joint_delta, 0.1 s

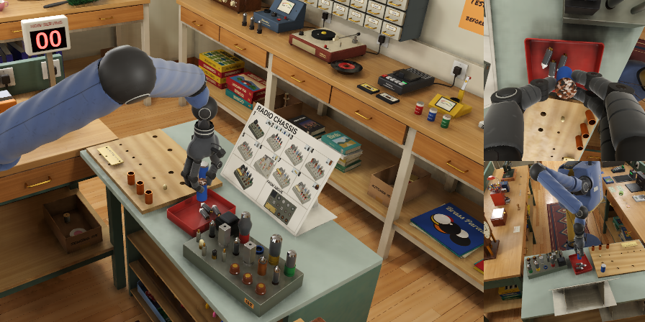R joints 18 127 -41 110 -60 27 -41, 396 -809 139, -1 0 -100, -76 65 0, 22, tips 0 -23 176, 15 20 178, -15 23 178. Torso joints 606. Base. Camera -1025 -982 1127, 85 3 -53, 8 -99 6

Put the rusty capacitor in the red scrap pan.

R502497497502503497501485t500519493i500485495m500485495 B500500500
